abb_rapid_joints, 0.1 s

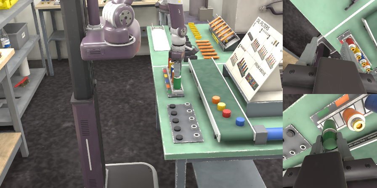R joints -34 31 50 88 1 12 -127, 335 -5 979, -1 0 -100, 35 94 0, 33. L joints 40 24 20 113 0 23 0, 321 410 1111, 1 1 -100, 64 -77 0, 57. Torso joints 911. Base. Camera 112 -1519 1683, 2 88 -47, 100 -4 -4
T_ROB_R: MoveAbsJ [-33.5,30.9,50.0,88.0,0.8,11.5,-126.8], vmax, fine, tool0;
T_ROB_R: g_MoveTo 32.7;
T_ROB_L: MoveAbsJ [40.1,23.8,20.1,112.8,-0.3,22.7,0.0], vmax, fine, tool0;
T_ROB_L: g_MoveTo 56.6;
Set_torso [911.4];
Set_base [0.0,0.0,0.0];

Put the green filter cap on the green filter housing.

T_ROB_R: MoveAbsJ [-33.4,31.5,49.6,87.9,0.7,11.6,-96.6], vmax, fine, tool0;
T_ROB_R: g_MoveTo 0.0;
T_ROB_L: MoveAbsJ [40.0,23.8,20.1,112.8,-0.4,22.8,0.1], vmax, fine, tool0;
Set_base [0.2,0.0,0.0];
